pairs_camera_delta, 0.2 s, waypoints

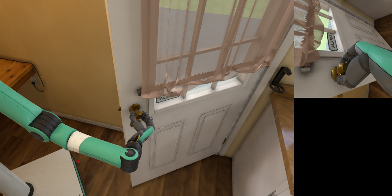R -44 81 956, -36 -68 64, 77 17 62, 41, tips 23 27 153, 31 89 154, 5 89 154. Camera 1807, 1 -69 -72

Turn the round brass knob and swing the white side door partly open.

position x=+1 y=+1 z=+0 rotation rx=-0.4 ry=-0.4 rz=+0.0 grip=-15 thumb thumb_x=+5 thumb_y=+34 thumb_z=-10 index index_x=-2 index_y=-23 index_z=-6 middle middle_x=+1 middle_y=-13 middle_z=-4
